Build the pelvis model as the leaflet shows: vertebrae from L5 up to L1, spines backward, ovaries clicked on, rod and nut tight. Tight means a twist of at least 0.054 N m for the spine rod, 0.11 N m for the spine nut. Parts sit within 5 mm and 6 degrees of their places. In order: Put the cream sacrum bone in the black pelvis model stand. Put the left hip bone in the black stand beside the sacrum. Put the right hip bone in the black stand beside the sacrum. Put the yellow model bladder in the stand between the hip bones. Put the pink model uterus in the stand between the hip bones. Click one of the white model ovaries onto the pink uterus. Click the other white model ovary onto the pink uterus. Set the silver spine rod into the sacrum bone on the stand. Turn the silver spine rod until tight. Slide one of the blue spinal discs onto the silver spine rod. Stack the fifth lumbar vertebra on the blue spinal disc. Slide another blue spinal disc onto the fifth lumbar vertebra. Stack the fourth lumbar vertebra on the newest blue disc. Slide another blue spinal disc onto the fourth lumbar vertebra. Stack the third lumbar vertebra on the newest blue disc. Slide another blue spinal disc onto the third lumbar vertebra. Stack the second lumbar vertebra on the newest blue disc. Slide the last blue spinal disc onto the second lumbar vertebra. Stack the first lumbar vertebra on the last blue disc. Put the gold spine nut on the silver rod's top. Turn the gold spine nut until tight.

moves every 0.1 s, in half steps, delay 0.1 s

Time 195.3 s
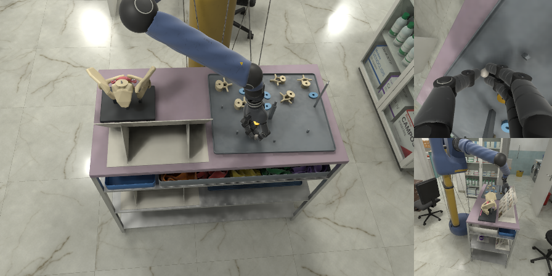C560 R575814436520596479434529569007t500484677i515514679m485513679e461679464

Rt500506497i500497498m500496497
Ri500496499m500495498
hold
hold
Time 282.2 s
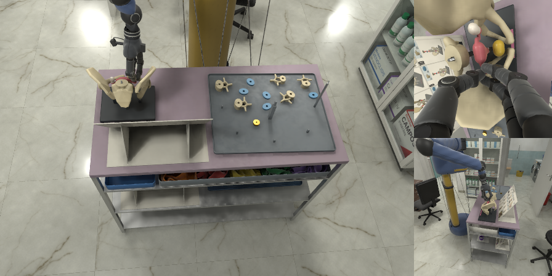C560 R443777480495596471517529594000t500493675i515506676m485504677e383653583

R504486500m500497499
R504490500t500503499m500498499
Ri500498499m500497499
R503496501t500505498i500497499m500496498
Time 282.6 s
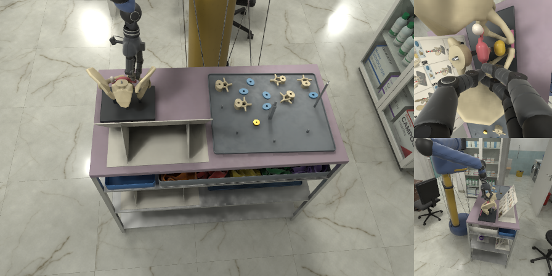C560 R443775480495596471517529594000t500493676i515506677m485505677e383653584

hold
Rt500506498
Rt500506497i500496498m500495498
hold
hold
Rt500508496i500495498m500494497
Rt500509496i500494498m500493497
Rt500510495i500493497m500492496
hold
Rt500509496i500494497m500493497
Ri500493497m500492497
hold
Rt500508496i500494498m500493497
Rt500507497i500495498m500494497
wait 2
R504496500t500507497i500496498m500495498
R504492500
hold
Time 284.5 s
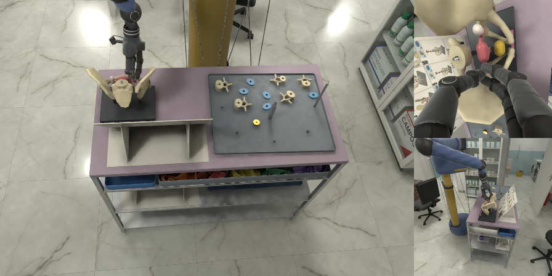C560 R443774480495596471517529594000t500494675i515505677m485504677e383653584

R503492501t500506497
hold
hold
hold
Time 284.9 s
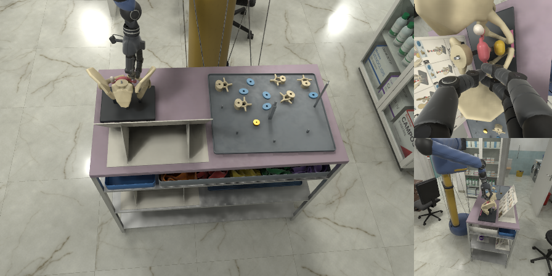C560 R443773480495596471517529594000t500494675i515505677m485505677e383652584

R504498498t500507497i500495498
hold
hold
Rt500506497i500496498
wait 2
R503498501i500495498
Rt500507497m500494497
hold
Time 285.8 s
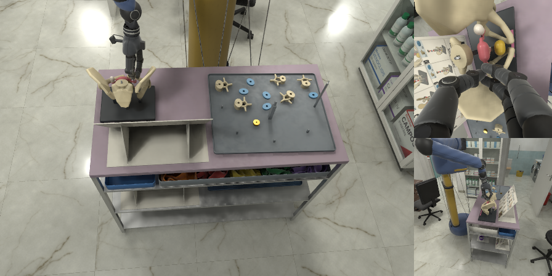C560 R443773480495596471517529594000t500494675i515505677m485505677e383652584

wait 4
R504498500
Rt500505497i500496498m500495498
R506502499t500505498i500497499m500496499
R504504498t500504498m500496498
R502504499m500496498
R501502502t500503498i500498499m500497498
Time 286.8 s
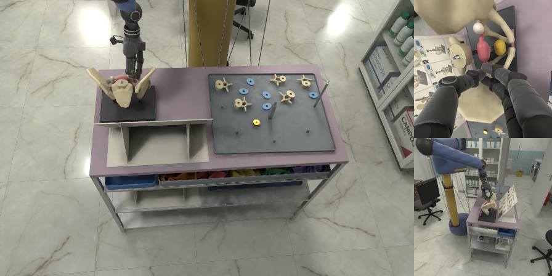C560 R443775479495596471517529594000t500494676i515505677m485505677e383652583

R501502502t500504498i500498499
R500502500i500497499m500496498
Rt500506497m500495498
Rt500505498m500494499
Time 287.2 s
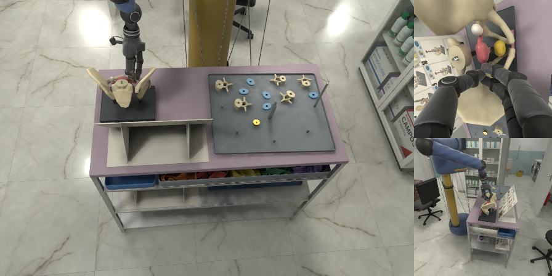C560 R443775479495596471517529594000t500494675i515505677m485505677e383653583

Rt500502499i500499499m500496499
Rm500496499
hold
Ri500499500m500499499
Rt500504499i500498500m500498499
Rt500503499m500499499
R502500499m500496499
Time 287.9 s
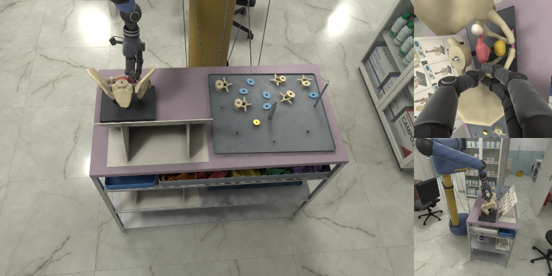C560 R443775479495596471517529594000t500493676i515506677m485505678e383653583

hold
R502502499
Rt500501499i500500499m500498499e498512501
Rt500494500i500506500m500506499
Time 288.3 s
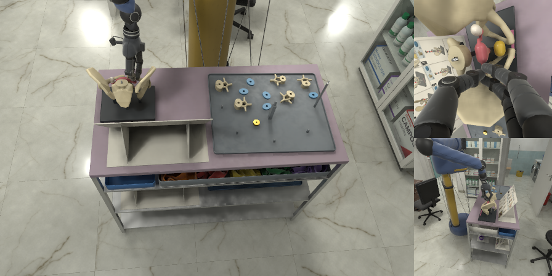C560 R442776480495596471517529594000t500493676i515506677m485504678e383653583

Rt500487501i500512501m500513500
Rt500485501i500514501m500513500
Rm500512501
hold
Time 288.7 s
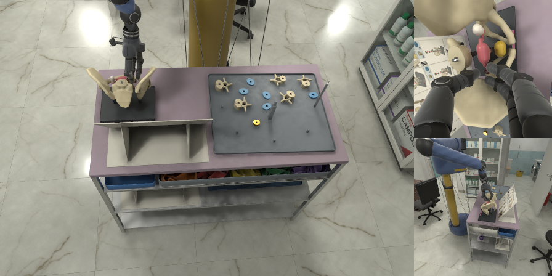C560 R442776479495596471517529594017t500479677i515519678m485517678e383654583

hold
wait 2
R504498503
hold
hold
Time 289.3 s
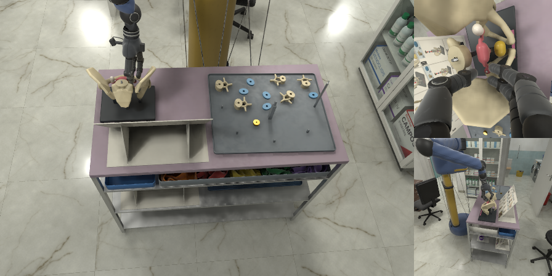C560 R442776480495596471517529594021t500477676i515521678m485521678e383654584

Rt500504500i500496500m500495500
Rt500505500i500495500
Ri500495500m500495500
Rt500505500i500495500m500494500
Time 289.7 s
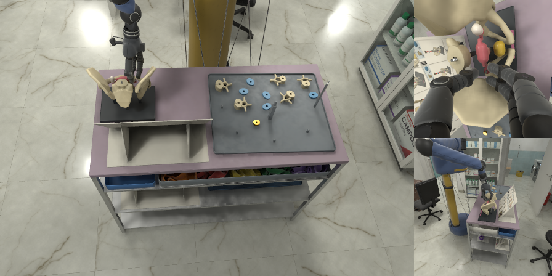C560 R442776480495596471517529594013t500482676i515517678m485516678e383654584

Rt500505500i500495500m500495500
Rt500505500i500495500m500494500
Rt500505500i500495500m500494500
Rt500505500i500495500m500495500
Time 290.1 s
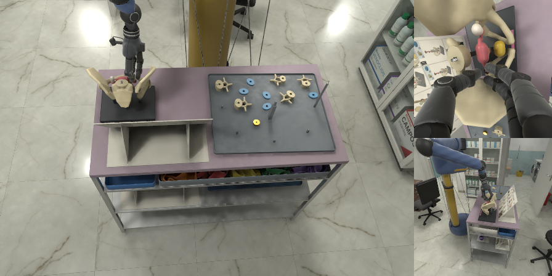C560 R442776480495596471517529594001t500487676i515512678m485510678e383654584

Rt500502500i500498500m500499500
Rt500503499i500497499m500497499
Rt500504498i500496498m500495498
Rt500504498
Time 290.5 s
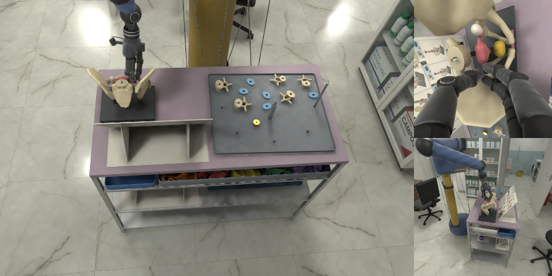C560 R442776480495596471517529594000t500491676i515508678m485506678e383654584

Rt500503499i500497499
hold
Rt500504498i500497499m500497498
R503500501t500508496i500494497m500493497
R503504501t500511495i500492497m500491496
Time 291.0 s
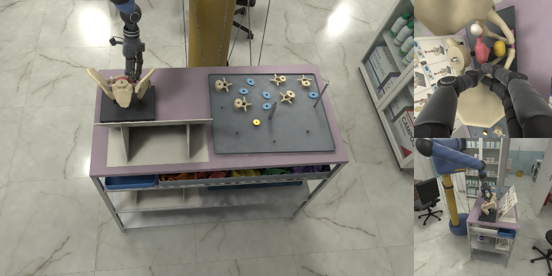C560 R442776480495596471517529594000t500493675i515506677m485505677e383654584

R503506501i500492497
R502506499t500507497i500495498m500494497
R502498499t500502499i500499500m500497499
R502490499t500501500i500500501m500498500
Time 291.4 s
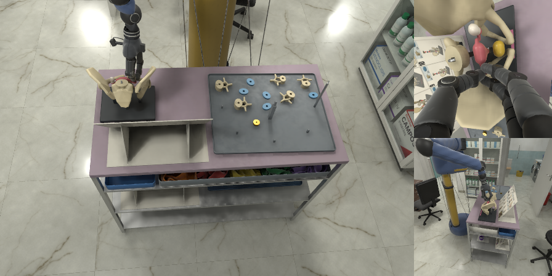C560 R442777480495596471517529594000t500493675i515505676m485505677e383654583

R502486499
R502484499
Rt500503499i500497499m500497499
R504494500t500504499
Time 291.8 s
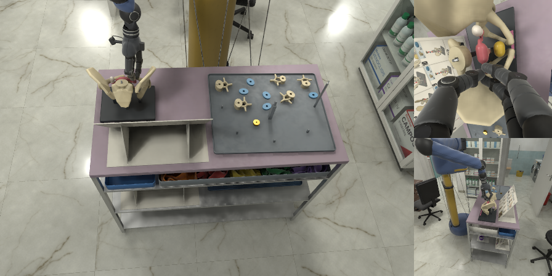C560 R442775480495596471517529594000t500493676i515506677m485505678e383652584

Rt500504498
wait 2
Rt500505498i500496498m500496498
Rt500506498i500495498m500495498
Rt500507497m500495497
hold
Rt500506497
Rt500507496i500494497m500494497
Rt500508496m500493497
Rt500509496i500493497
Rt500510495i500492496m500492496
Rt500510496i500492497m500492497
Rt500509496i500493497
hold
Rt500505497i500496498m500495498
Rt500505498
R503496501t500506497i500495498
R503494501t500507497i500494498m500494498
